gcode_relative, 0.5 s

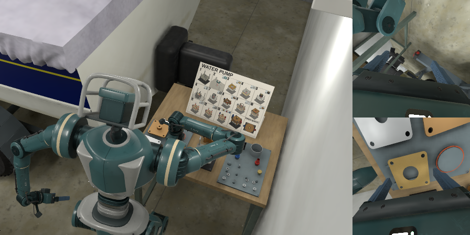R 374 -144 847, 1 0 -100, 99 -16 1, 110. L 82 390 557, 61 -46 -64, 18 87 -46, 110. Base. Camera -761 -391 2283, 67 15 -72, 27 -96 6

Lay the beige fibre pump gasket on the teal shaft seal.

T1 G91 G1 X-0.2 Y2.6 Z-17.1
